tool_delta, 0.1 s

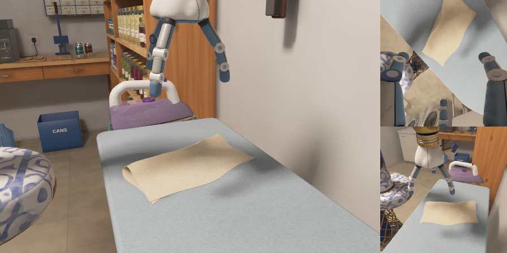R -24 96 544, -8 99 11, 62 14 -77, 142, tips 0 -82 147, 71 41 146, -71 41 146. Camera 1195, -1 33 94, 100 3 0

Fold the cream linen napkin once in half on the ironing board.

done
